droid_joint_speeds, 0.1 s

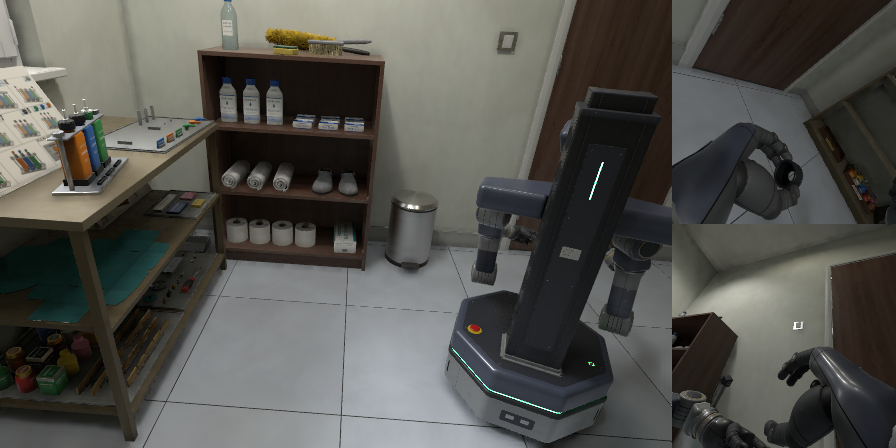R joints 63 9 -49 89 122 -76 -75, 455 -110 458, 31 94 -17, 30 8 95, 53, tips 14 13 124, 24 81 125, 6 81 125, -10 40 66, -22 39 60. L joints -9 20 12 81 64 -69 23, 531 -11 369, -17 -97 -17, -96 12 25, 28, tips 15 -26 124, 23 -70 125, 6 -70 125, -10 -43 56, -22 -42 51. Torso joints 18. Base. Camera -1315 225 1199, 83 34 -45, 40 -92 5

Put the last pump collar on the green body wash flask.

[0.00, 0.00, 0.00, 0.01, 0.00, 0.01, 0.01, 0.45, 0.000, 0.000, 0.000, 0.000, 0.000, 0.000, 0.000, 0.000, 0.000, 0.000, 0.000, 0.000, 0.000, 0.000, 0.000, 0.61, -0.04, -0.65, 0.03, 0.74, -0.10, 0.14, 0.86, 0.000, 0.000, 0.000, 0.000, 0.000, 0.000, 0.000, 0.000, 0.000, 0.000, 0.000, 0.000, 0.000, 0.000, 0.000, -0.004, 0.000, 0.000, 0.00]
